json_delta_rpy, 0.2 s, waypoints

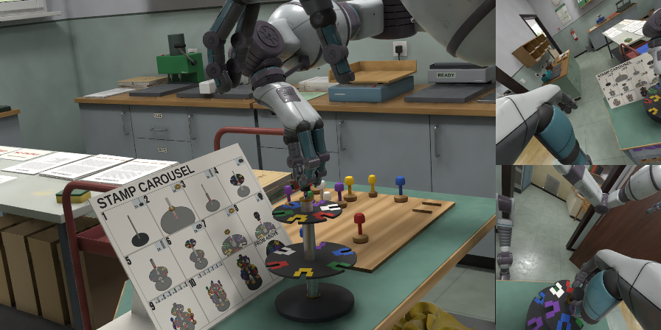R 616 238 257, 0 0 -100, -70 71 0, 24, tips 22 37 153, 33 81 154, 9 81 154. L 510 604 489, 0 0 -100, -100 0 0, 119, tips 21 14 152, 30 -130 154, 6 -130 154. Base. Camera 241 1377 590, 38 -89 -25, -93 -37 -10

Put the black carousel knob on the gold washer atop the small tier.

{"right": {"position": {"x": 0.3, "y": 0.9, "z": -9.4}, "rotation": {"roll": -0.1, "pitch": 0.1, "yaw": 0.1}, "grip": 0.08, "thumb": {"thumb_x": 0.7, "thumb_y": 8.6, "thumb_z": -2.2}, "index": {"index_x": -0.8, "index_y": -4.9, "index_z": -1.2}, "middle": {"middle_x": -0.2, "middle_y": -5.0, "middle_z": -1.6}}, "left": {"position": {"x": 0.6, "y": 1.3, "z": -0.1}}, "base": {"forward": 0.0, "left": 0.1, "turn_left": 0.0}}
